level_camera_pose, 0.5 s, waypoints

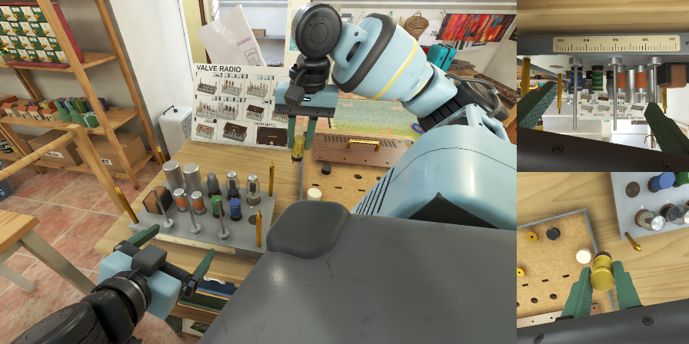R 90 255 405, 1 100 0, -98 0 19, 26. L -146 365 224, 21 45 87, -92 -20 33, 110. Base. Head -55 40. Camera 1320, 0 64 77, 100 0 0
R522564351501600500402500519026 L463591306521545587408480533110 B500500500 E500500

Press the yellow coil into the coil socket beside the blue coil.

R500565336500600500402500520019
